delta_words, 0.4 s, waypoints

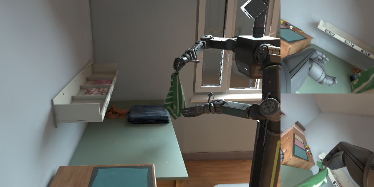R 245 364 1614, -44 76 -48, -39 -65 -66, 0, tips 12 34 105, 15 44 106, 2 43 106, -11 39 102, -23 39 91. L 280 576 1435, -47 36 81, 86 -1 51, 55, tips 13 -6 105, 18 -73 106, 3 -73 105, -11 -74 102, -24 -75 91. Base. Camera 867, -1 31 95, 100 2 0

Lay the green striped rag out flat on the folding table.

R right 5 down 11 tipaway 4 ccw 13 tipright 2t503523489i502486495m502493497r500500500l500500500 L left 12 down 13 cw 5 open 1t500500500i500500500m500500500r500500500l500500500 B500500500
